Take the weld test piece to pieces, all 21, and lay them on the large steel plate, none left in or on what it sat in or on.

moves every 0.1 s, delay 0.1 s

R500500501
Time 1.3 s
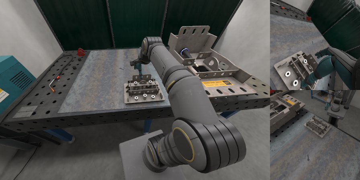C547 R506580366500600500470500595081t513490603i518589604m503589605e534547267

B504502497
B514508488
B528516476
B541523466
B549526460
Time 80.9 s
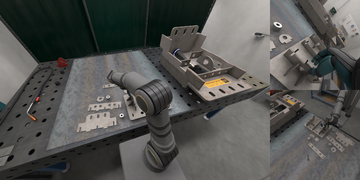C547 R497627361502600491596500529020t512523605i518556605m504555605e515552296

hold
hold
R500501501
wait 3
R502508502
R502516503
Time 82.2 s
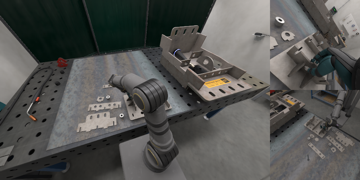C547 R497636362503600490596500529020t512523605i518556605m504555605e513554299

Rt500504500i500498500m500498500
Rt500506500i500495500m500495500
hold
Rt500505500i500495500m500495500
Rt500505500i500495500m500495500
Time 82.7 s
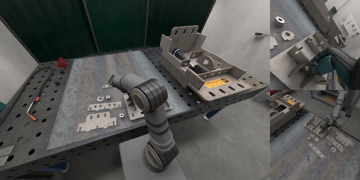C547 R497636362502600490596500529011t512528605i518551605m504551605e513554300

Rt500505500i500495500m500495500
Rt500506500i500495500m500495500
Rt500501500i500494500m500499500
Rt501506498i500497499m500498499
R501500500t502515494i499493496m500496497
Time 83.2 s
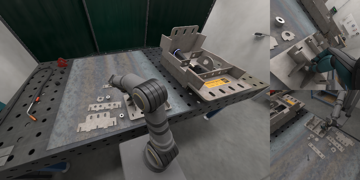C547 R497636362502600491596500529004t512530606i518546607m504547606e513554300

Rt503523490i499488493m500494496
Rt503523489i499487492m500493496
Rt502522490i499485493m501492497
R501497500
R501495500
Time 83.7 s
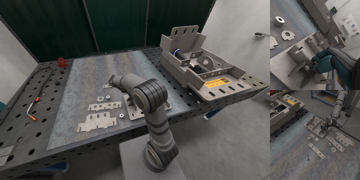C547 R497636362502600490596500529000t514533605i524545605m504546605e513554299

R500492501
R500488501
R500482501
R501477501500499500500
R501481500t503523490i493486493
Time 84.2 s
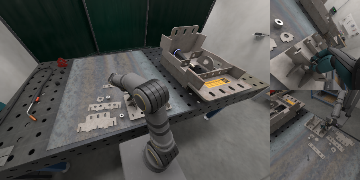C547 R497631362502600491596500529000t513532605i524543605m505547606e514553298

Ri493488494m499490495
R500496500
Rt506523490i501488495m500492496
hold
Rt504524490i500486494
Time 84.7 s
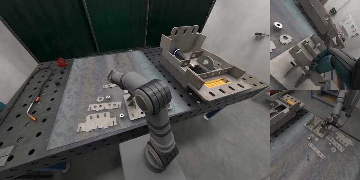C547 R497628362503599490595500530000t513532605i518546605m503545605e515553297

hold
hold
hold
R503485500500500501500
R508470501499500503500
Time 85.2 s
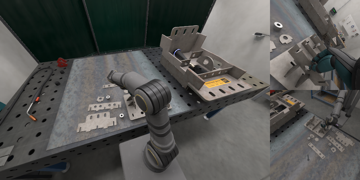C547 R497628362503599490595500530000t514533605i518546606m504546605e515553297

R523457503498500505500
R541454504498500507500
R561465506497501508500
R573479506497500509500
R578491508497500510500
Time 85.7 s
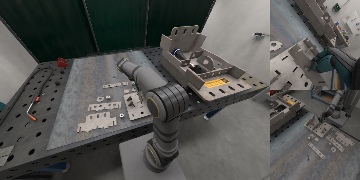C547 R512612364493599487595510529000t514533605i519546606m504546606e522549290

R578496509497500510500t502523490i498485493
R578498508497500510500
R579499508497500510500
R579499508497500510500
R579502508497500510500
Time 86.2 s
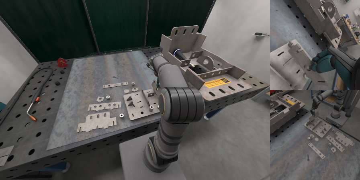C547 R547611367477596482592527528000t513533605i519546606m504546606e529548287

R575511509497500510500
R569523509497500510500
R555541507497500509500
R540556504498500509500
R522560500498500507500
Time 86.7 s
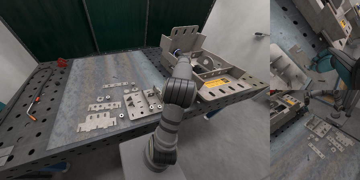C547 R578624371461589477586544526000t513533605i519546606m504546606e537554304

R510554499499500505500
R506540500499500503500
R508529503
R513521505
R515520505t501517493i498489495m500494497
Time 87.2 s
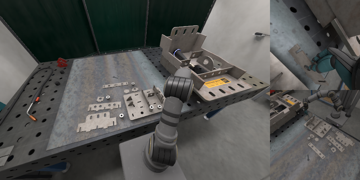C547 R583641371457587476584549525000t513533605i519546605m504546605e541559311

R511522504t501506498i499496499m500498499
R505524501t501499501i500499500m500499500
R500518500t501498500i501499499m500500499
Rt501499500i500498499m500501499
Rt502500499i500498499m500501499
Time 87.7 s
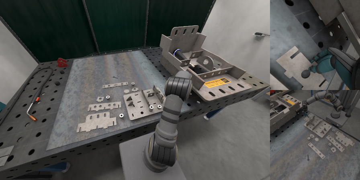C547 R586650372456587476583549525010t512528606i519551607m503549607e544563316

Rt502497499i499501499m501503499
Rt502495499i499503498m501506498
Rt501495499i499503498
Rt500497499i499503498m500504498
Rt499500500i499501499
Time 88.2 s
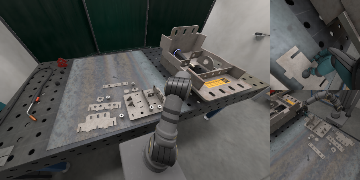C547 R586650372457587476584549525020t513524604i518556605m504556605e544563316

hold
R506499502501500498500i499499500m499499500
R515499505502500494500t500501500i500498500m499498500
R522495507503500491500m499497500
R521488506503500489500i500497500m500497500
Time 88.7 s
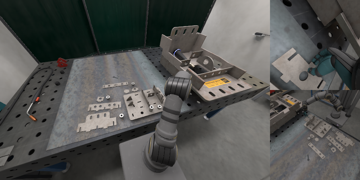C547 R589650373460589477585545526020t513524604i517556604m503557604e544564317

R511474501504500489500t500503499i500501500m500501500
R498458493505500488500t500499500i500500501m501500501
R478452482507501487500
R457458471508501485500
R441474463509501484500
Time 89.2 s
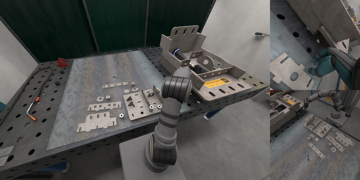C547 R590636370477596485592526528019t513524604i517556605m504556605e538557309

R435489458509500484500
R442502462508500486500
R456511472506500489500
R472513484503500493500
R486509493
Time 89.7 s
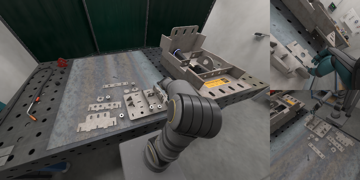C547 R567633356499600498596501530019t513524604i517555605m504556605e533547279

hold
hold
hold
R499507500
R499515500
R499520500
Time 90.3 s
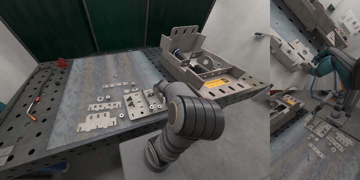C547 R564635354500600498596500530019t513524604i517555605m504556605e533547278

R500519501
R500512500
hold
R500501500
R500500501t500502500i500497500m500497500
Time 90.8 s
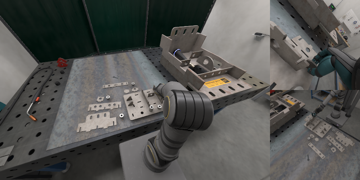C547 R564642354500600498596500530019t513524604i517555605m504556605e531547283

Rt500505500i500495500m500495500
Ri500494500m500495500
Rt500504500i500494500m500495500
Rt500504500i500494500m500495500
Rt500504500i500494500m500495500
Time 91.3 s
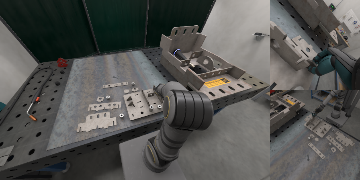C547 R564642354500600498596500530009t513528604i517549606m504550606e531547283

Rt500504500i500494500m500494500
Rt500501500i500497499m500496500
Rt500506498i500495498m500499499
Rt501512496i500493497m500498498
Rt502516494i499492496m500497497
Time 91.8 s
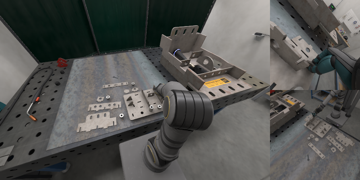C547 R564642354500600498596500530003t513529605i518544606m504545606e531547283

R500497500i499492496
R500493500i499492496
R500486501t501514495i500492496
R499481501i500492496
R499485501
Ri499494497
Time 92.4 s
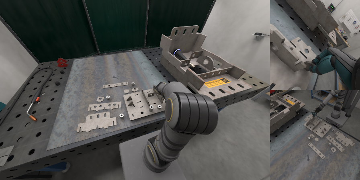C547 R564638354500600498596500530002t512530605i518543606m504545605e532547280

R500498500
hold
hold
R501485502499500501500t504515495i499494497
R500470505499500503500
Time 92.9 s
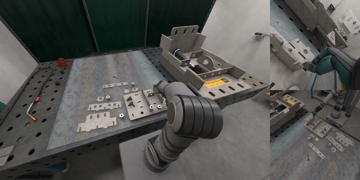C547 R564636354500600498595500530002t511530605i518542605m504546605e533547279

R495452517498500506500
R489446532498500508500
R479456551497500509500
R472473564496500510500
R467489571496500511500e478516569
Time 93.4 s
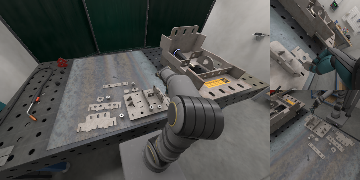C547 R559617367490599495595511529002t512530605i517542605m504545605e530547286

R466496573497500511500
R468502572497500512500
R469508571497500512500
R473526564498500511500
R477546554498501511500
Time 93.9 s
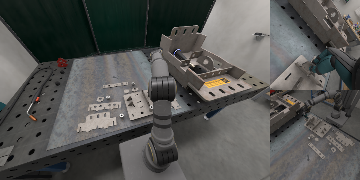C547 R545616395475596489592527528002t512530605i517542605m504545605e525559312

R484562537498501510500
R491566523498501509500
R497557511499501506500t504515494i500494497m500498499
R502543505500501504500
R509530503
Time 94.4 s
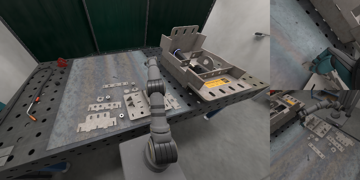C547 R537642411461591485587542526002t512530605i517542605m504546605e527579331

R514522504501500501500t503512496i500498499
R511516503t501504499i500499500m500499500
R504514501t499500500i500501500m500501500
R499510499t499500500m500502500
Rt500500499i499501500m500503500
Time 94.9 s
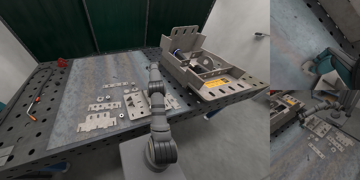C547 R540650413459590486586543526007t512526605i517544606m504545605e528582333

Rt500501499i499503500m500504500
Rt501499499i500508500m500506500
R500501500t501497499i500515500m500506500
Ri501515498m500504501
Rt501499500i501512497
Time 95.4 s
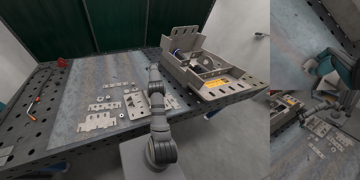C547 R540651412459590486586543526018t512523604i517553606m504553605e528582333

Rt500502500i502507497
Ri501503499
R503499501500500498500i500497501
R512498504502500494500t500501500i500494502
R518493506503500490500t500502500i500503502m500498499
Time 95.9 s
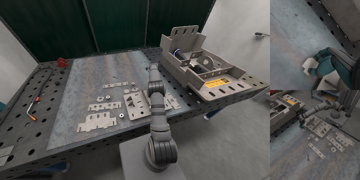C547 R540651412460591486587542526021t512524604i518561603m504554606e528582333

R516480504505501489500t501506499i500502501m500497499
R509464498508502490500t500499500i500498500m500502499
R505446488515503492500m500503500
R503441475520504493500i500496500
R504450457523504493500
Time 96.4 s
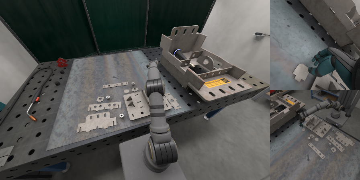C547 R546640413473596497592527528019t513525604i518557605m504555605e525574327

R504466443523503493500
R505483434523502494500
R505495431522502495500
R503506440518501497500
R500511454513500498500
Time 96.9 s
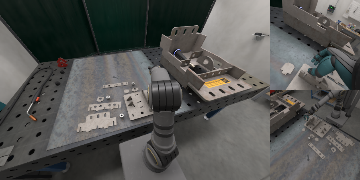C547 R549625387484592536596505529020t512523604i518556605m504556605e528548287

R500509473507500498500
R500504488
R500501497500500499500
hold
hold
